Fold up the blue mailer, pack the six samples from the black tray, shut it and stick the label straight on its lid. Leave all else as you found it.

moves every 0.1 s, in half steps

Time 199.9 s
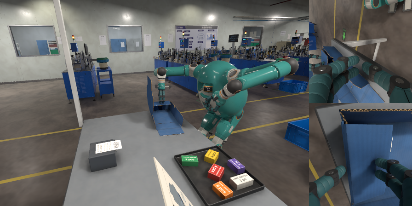C520 R510607556495598480518481403050t500465645i512533646m488533647e511563641 L583596486469571563532571437004t500511646i512490647m488490647e672533462

R498508511503496500500 B505517487
R498508511503494500500i500500501 B504517487
R498508511501494502500 B504516487
R498508511501496502500 B504516488
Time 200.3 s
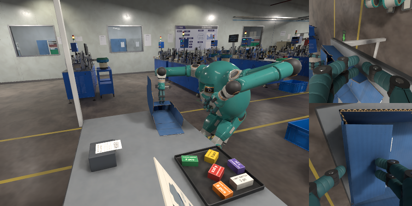C520 R510607556495598481518482403051t500465645i512533646m488533647e514563641 L580596481471571565529571436004t500511646i512490647m488490647e668533454

R498508511500496500500 B504516488
R498508511501496502500 B504516488
R500506510503494500500 B504516488
R500508510503494500500 B504516488
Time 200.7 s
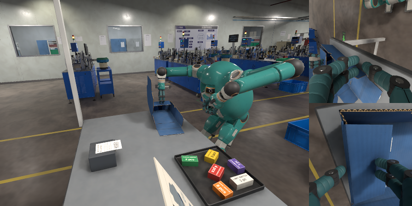C520 R510607556495598481518482403050t500465645i512533647m488533647e518562641 L577596476474571566527571434004t500511646i512490647m488490647e665533446

R500508510e500494510 B504515488
R500508510501496502500 B504515488
R498508511501494502500 B504515488
R499508508 B504515489
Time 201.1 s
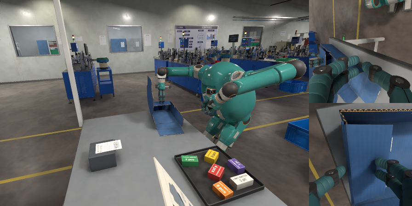C520 R510607556495598481517482403051t500465645i512533647m488533647e521561641 L574596472476571566524571434004t500511646i512490647m488490647e661534438

R499508508501496502500 B504514489
R497508510501496502500i500501501 B504514489
R498508511502496499500 B504514489
R497506510503496500500 B504514490
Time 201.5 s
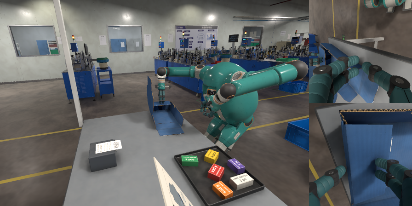C520 R510607556496598481517482403050t500465645i512533647m488533647e524561640 L571596468478571567522571433004t500511646i512490647m488490647e656534431

R499506508501496502500 B503513490
R499506508501496502500 B503513490
R499508508501496502500 B503513490
R499508508i500501500 B503512491
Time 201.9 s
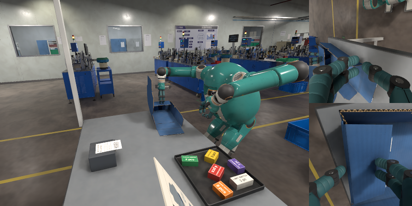C520 R510607556495598481517482403050t500465645i512533647m488533647e528561639 L569596464480571568520571432004t500511646i512490647m488490647e653534425

R499506508501496502500 B503512491
R499506508 B503512491
R499506506500496500500 B503511491
R499506506i500501501 B503511491
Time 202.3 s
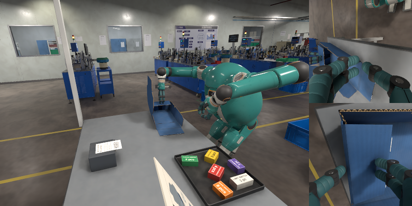C520 R510607556495598480518482403050t500465645i512533646m488533647e531561639 L566596461482571568518571432004t500511646i512490647m488490647e649534420

R499506508501498502500i500502501 B503510492
R499506506501498502500 B503510492
R499506506501496502500 B502510493
R498506507 B502510493
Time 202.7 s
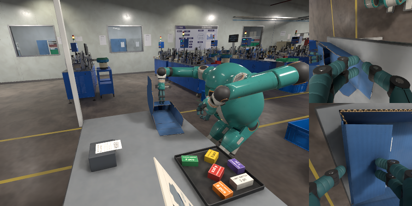C520 R510607556495598481518482403050t500465645i512533646m488533647e533561638 L564596458484571569517571431004t500511646i512490647m488490647e646534415

R499506506501498502500 B502509493
R498506504500498500500 B503508493
R499506506500498500500i500502501 B502508494
R499506506501498502500 B502508494
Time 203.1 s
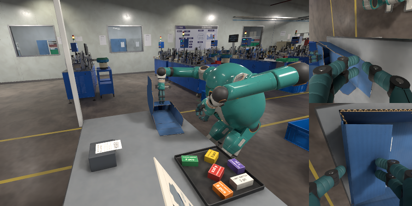C520 R510607556495598480517481403051t500465645i512533646m488533647e535561638 L562596456485571569515571431004t500511646i512490647m488490647e643534411

R498506504501498502500 B502508494
R500506503 B502507494
R498506504501498502500 B502506495
R498506504 B501506496
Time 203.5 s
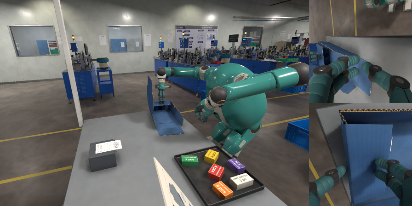C520 R510607556495598481517482403051t500465645i512533646m488533647e537561637 L561596454486571569514571431004t500511646i512490647m488490647e640534408

R498506504501498502500i500501501 B501506496
B501505496
R500506503 B502505496
R500506503500498500500 B501504497
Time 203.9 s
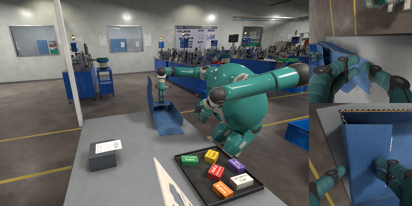C520 R510607556495598481517482403051t500465645i512533647m488533647e538561636 L559596453487571569513571431004t500511646i512490647m488490647e639534406

R498506501 B501504497
B501504497
R500506503
Ri500502501 B501502498
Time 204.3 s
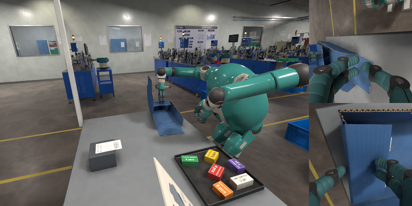C520 R510607556495598481517482403050t500465645i512533647m488533647e539561636 L559596452487571570513571431004t500511646i512490647m488490647e638534404

R500506503501500502500 B501502498
B500502498
hold
hold
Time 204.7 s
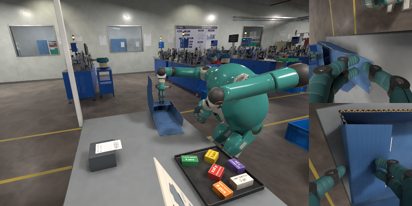C520 R510607556495598481517482403051t500465645i512533647m488533647e540561636 L558596452488571570513571430004t500511646i512490647m488490647e637534403

hold
hold
hold
R500500500500500500500 L498508507
L498518517503500500500
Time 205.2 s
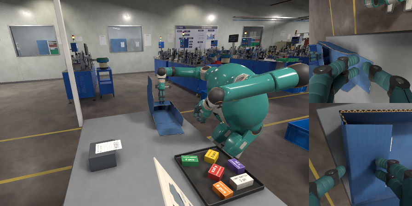C520 R510607556495598481517482403051t500465645i512534647m488533647e540561636 L558596452488571570513571430004t500511646i512490647m488490647e637534403

L496532528506500501500
R499504498i500499500 L495540536508500501500
L494542542508500501500
L491540542508500501500
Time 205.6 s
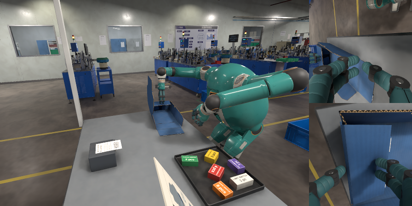C520 R510607556495598480517482403051t500465645i512534647m488533647e540561636 L557604460487567573512574434004t500511646i512490647m488490647e633538402

R498504501 L489538543508500501500
R500506500 L491538544507500502500
L491534544507500502500
L488532544507500502500
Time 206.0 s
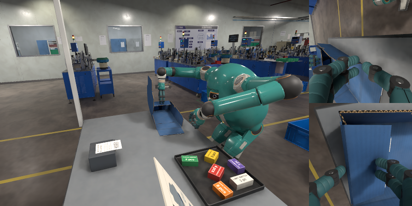C520 R510607556495598480517481403051t500465645i512534647m488533647e540561636 L555612469487562577511578439004t500511646i512490647m488490647e627545400

R498506501i500499500 L489530546506500501500
Ri500499499 L489528548
R498508501 L487526550
L487522550
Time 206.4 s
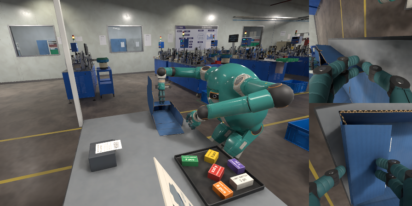C520 R510608556495598480517481403051t500465645i512534646m488533647e540561636 L552618480487560579510580441004t500511646i512490647m488490647e620553399

L490516540
Ri500498501 L493510528
Ri500497501 L496506515
hold
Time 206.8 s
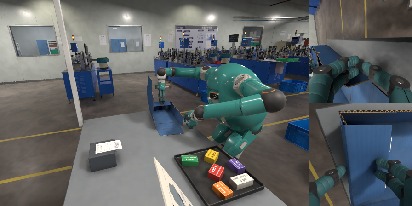C520 R510608556495598480517481403051t500465645i512535646m488533647e540561636 L551621486487560579510580441004t500511646i512490647m488490647e615557400

L500500500
Ri500497501
L498500501
Ri500496501 L488506504
L478510507e478510504
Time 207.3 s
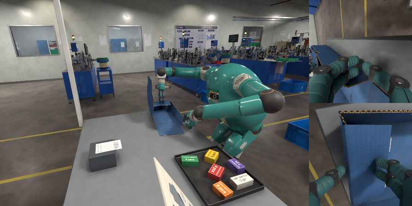C520 R510607556495598480517481403051t500465645i512534647m488533647e540561636 L549621487487560579510580440004t500511646i512490647m488490647e614558400

L474508505
R498508501 L473502500501500502500
L472500496
Ri500496500 L472500496
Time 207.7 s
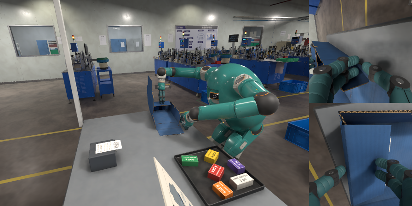C520 R510607556495598480517481403051t500465645i512534647m488533647e540562636 L544622487486560579510580441004t500511646i512490647m488490647e610561401

L470498497
L470498500
L471498504
L473496508
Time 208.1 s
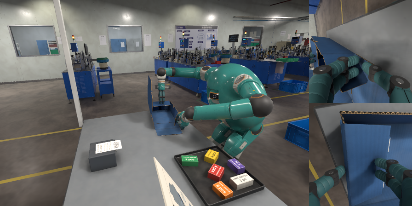C520 R510608556495598480517481403050t500465645i512532647m488533647e540562636 L538622487486560579510580441004t500511646i512490647m488491647e606563402

Rt500501500 L473498510
L475498514m500499500
Ri500498500 L478498517
L479498518
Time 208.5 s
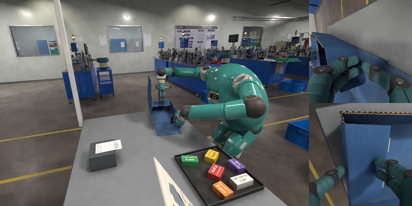C520 R510608556495598480517482403050t500465646i512532647m488533647e540562636 L533621490486560579510580441004t500511646i512490647m488491646e601565404

Ri500499499 L478500521m500498500
L478500521e474502512
Rt500502500 L479500518
Ri500499500 L478500517m500498500
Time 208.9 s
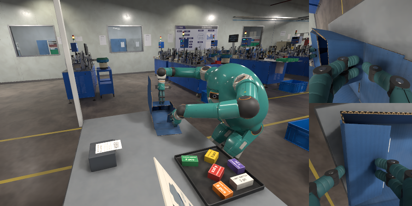C520 R510608556495598481517482403050t500465646i512532646m488533647e540562636 L528621494486560579510580441004t500511646i512490647m488491646e596566406

L478502517
L475500516
L475500516m500498501
Ri500499501 L478500517m500500501
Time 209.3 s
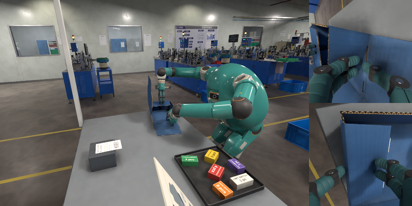C520 R510608556495598481517482403050t500465646i512533646m488533647e540562636 L523621498486560579510580441004t500511646i512491646m488489646e591568409

L486500521
Rt500502500i500500501 L495498526
L500498527i500498501m500501500
L505500526
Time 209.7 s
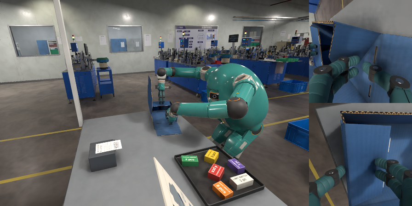C520 R510608556495598481517482403050t500466646i512533647m488533647e540562636 L522621503486560579510580441004t500511646i512491646m488490647e587569412

L510500527
L514500525i500498501e491490504
L515500524
L516500521i500498501
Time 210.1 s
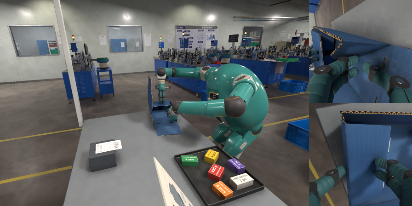C520 R510608556495598481517482403050t500466646i512533647m488533647e540562636 L525621509486560579510580441004t500511646i512490647m488490647e585568412

L510500513
hold
Li500498500
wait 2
L483502490499504498500
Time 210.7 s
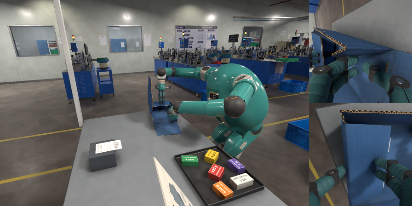C520 R510608556495598481517482403050t500466646i512533647m488533647e540562636 L525621510486560579510580441004t500511646i512489647m488490647e585567413

L466502478499508498500
Ri500500499 L468500467
L482500459
L497502455i500501500
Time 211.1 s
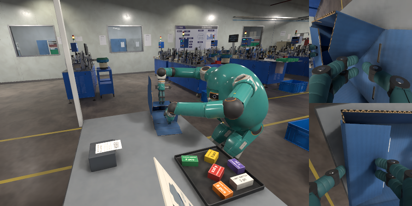C520 R510608556495598481517482403050t500466646i512533646m488533647e540562636 L520621503489560579508580440005t500511646i512489647m488490647e585570413

Rt500501499 L509504458
L525502466e530488480
L540500473i500501500e536484478
Rt500501500i500500501 L538500471500502500500e537486480
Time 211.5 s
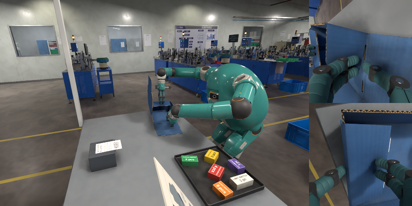C520 R510608556495598481517482403050t500466645i512533646m488533647e540562636 L525621495489560579508580440004t500511646i512490647m488490647e591568409

L528502467
L508500467
L489500468
L472498469
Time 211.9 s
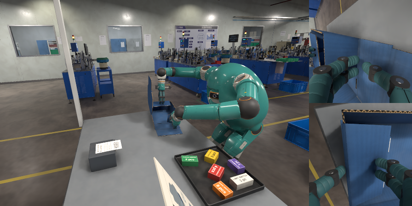C520 R510608556495598481517482403050t500466645i512533647m488533647e540561636 L527621488490560579508580440004t500511646i512490647m488490647e596567407

L461498467
L453496467
L452496469
L453498470e472504516
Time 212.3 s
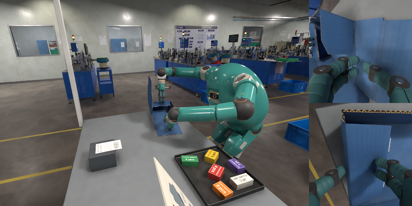C520 R510608556495598481517482403050t500466645i512533647m488533647e540561636 L518620481490560579508580440004t500511646i512490647m488490647e592570409

L456498471
Rt500500501i500499500 L457500472
L458502474
L458502474
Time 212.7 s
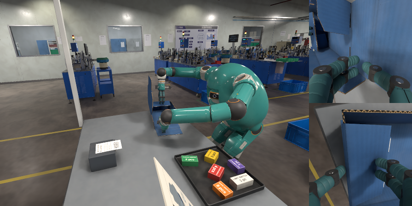C520 R510608556495598481517482403050t500466646i512533647m488533647e540561636 L508620475490560579508580440004t500511646i512490647m488490647e586571413

L456500478
L452500483
L449500485
L446502491
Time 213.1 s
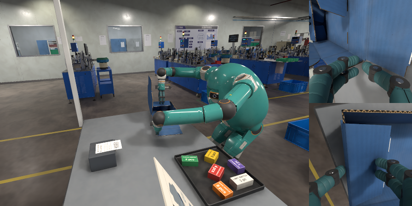C520 R510608556495598481517482403050t500466646i512533647m488533647e540561636 L498620471490560579508580440004t500511646i512490647m488490647e578574420

Rt500501499 L446502498
L458504507e460498540
L475504516e475496526
L487504532
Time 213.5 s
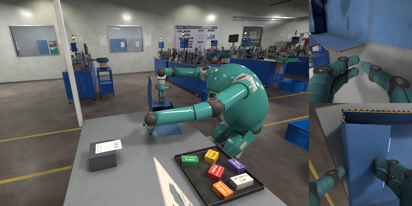C520 R510609556495598481517482403050t500466645i512533647m488533647e540562636 L489621472490560579508580440004t500511646i512490647m488490647e569574429

L489500543
L494506532
hold
L501500502
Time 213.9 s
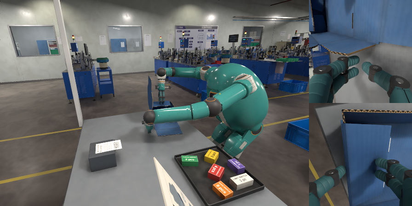C520 R510608556495598481517482403050t500466645i512533647m488533647e540562636 L488621478490560579508580440004t500511646i512490647m488490647e568575431

hold
L500500500
hold
R500504500t500500501
R500508503497502500500t500499501i500499500m500501500
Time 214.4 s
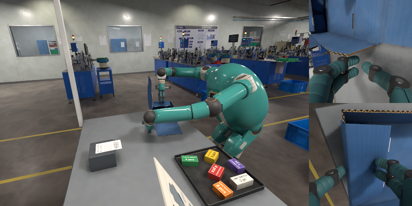C520 R510608556495598481517482403050t500466645i512533647m488533647e540562636 L488621478490560579508580440004t500511646i512490647m488490647e568575430

R501510504494504499500i500501500
R501510504t500499500m500502500
R501510504496502501500m500501500
R501510502496502501500t500499499i500501500m500501500
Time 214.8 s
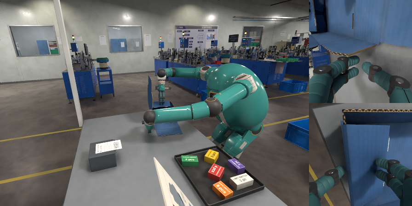C520 R510610557495597477515478404052t500465646i512534647m488534647e541563639 L488621478490560579508580440004t500511646i512490647m488490647e568575430

R501508502497502500500m500501500
R500510503497502500500
R500510503500502500500
R500510503506502501500m500499500
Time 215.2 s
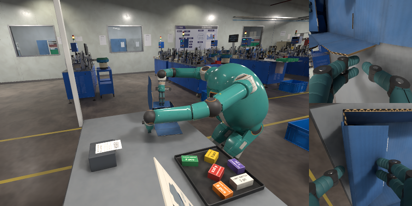C520 R510612557495597475513476404054t500464645i512536646m488535647e542564640 L488621478490560579508580440004t500511646i512490647m488490647e568575430

R500510500508502501500t500505500i500496500m500496500
R499510498511500502500t500506499i500495499m500495499
R500508500514500502500
R498510501514500502500t500505500i500495500m500495500
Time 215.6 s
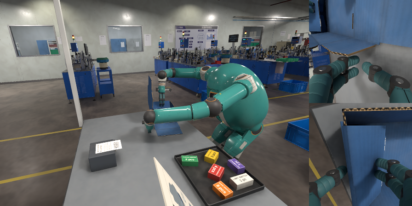C520 R510614557493598483513484402046t500469644i512533646m488531646e540564637 L488621478490560579508580440004t500511646i512490647m488490647e568575430

R500512503514500502500t500503500m500496500
R498512504514500502500m500497500
R498512504513500500500
R499512506513500500500
